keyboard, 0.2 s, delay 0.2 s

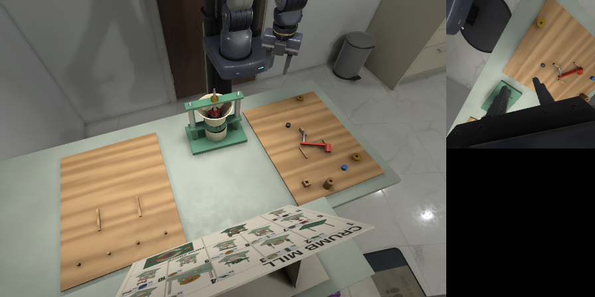R 177 513 687, 0 100 0, 95 0 -31, 50. Base. Camera 1582, 0 82 58, 100 0 0

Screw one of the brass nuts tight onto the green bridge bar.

> d28 f28 w17 q7
